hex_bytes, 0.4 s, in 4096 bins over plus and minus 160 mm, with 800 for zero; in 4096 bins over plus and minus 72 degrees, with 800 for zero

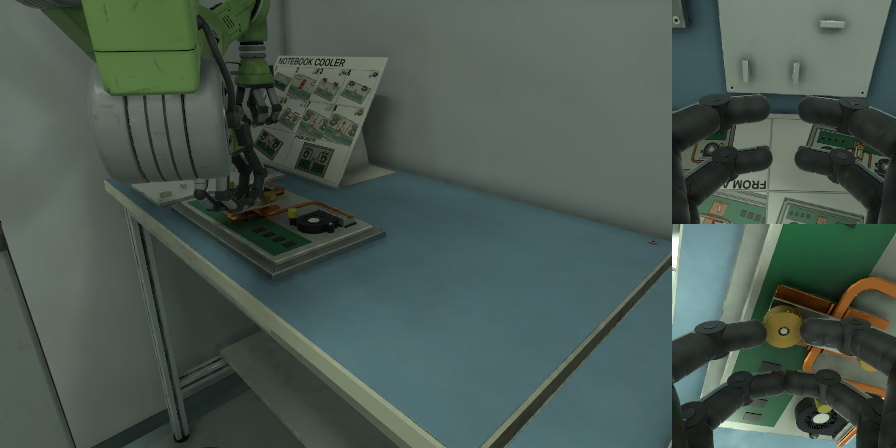R -158 243 654, 14 99 3, 43 -9 90, 18, tips 19 -17 130, 18 17 132, -18 6 130, -18 -6 130. L -186 177 1026, 0 100 0, -66 0 75, 15, tips 18 15 130, 18 -16 131, -18 -15 130, -18 15 130. Base. Camera 283, 0 39 92, 100 1 0

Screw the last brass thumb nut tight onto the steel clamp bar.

8038048028037FF802C748007A57FF8008567FE80087380580078D8047FC804803800800800E10800800800800800800800800800800800800800800800
